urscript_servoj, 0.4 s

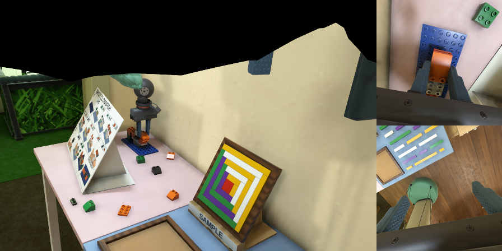R joints 65 71 -42 122 -84 115 -132, 599 -434 618, 0 0 -100, 0 -100 0, 110. L joints 76 63 -114 74 94 -53 -64, 740 668 80, 0 0 -100, -96 -27 0, 30. Torso joints 886. Base. Camera 423 -633 672, 35 86 -38, 93 -35 6
servoj([1.1295, 1.2442, -0.7247, 2.1227, -1.4670, 2.0001, -2.3002]) # right
rq_move(0) # right
servoj([1.3209, 1.0991, -1.9907, 1.2907, 1.6463, -0.9164, -1.1103]) # left
rq_move(185) # left
set_torso([0.886])
set_base([0.000, 0.000, 0.0000])

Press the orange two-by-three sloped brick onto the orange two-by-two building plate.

servoj([1.1306, 1.2407, -0.7259, 2.1193, -1.4685, 2.0023, -2.3006]) # right
servoj([1.3002, 1.0854, -1.9876, 1.2715, 1.6498, -0.9026, -1.1132]) # left
rq_move(207) # left
set_base([0.000, 0.000, -0.0001])
